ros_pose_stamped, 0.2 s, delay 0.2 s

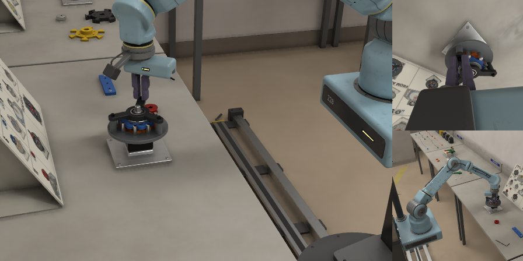R 662 -27 115, -1 0 -100, -81 58 0, 7. Base. Camera 921 1213 743, -26 -83 -49, -96 29 2
pose: {position: {x: 0.6617, y: -0.0272, z: 0.1154}, orientation: {x: 0.457, y: -0.889, z: 0.000, w: 0.003}}
gripper: {position: 0.0072}
base: {forward: 0.0000, left: 0.0000, turn_left: 0.000}

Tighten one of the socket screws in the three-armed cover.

pose: {position: {x: 0.6607, y: -0.0289, z: 0.1154}, orientation: {x: 0.178, y: -0.984, z: 0.002, w: 0.001}}
gripper: {position: 0.0061}
